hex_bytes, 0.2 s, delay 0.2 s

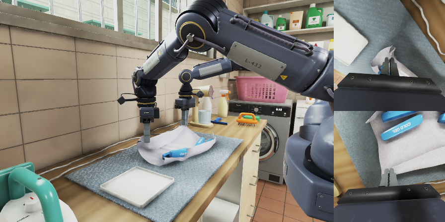R 91 224 972, 1 100 -1, -63 0 -77, 3. L -70 225 706, 1 100 0, -12 0 99, 3. Base. Camera 305, 0 17 99, 100 -1 0

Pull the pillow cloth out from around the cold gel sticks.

79F81086B800800800F438528438728048127EBFFF800800800
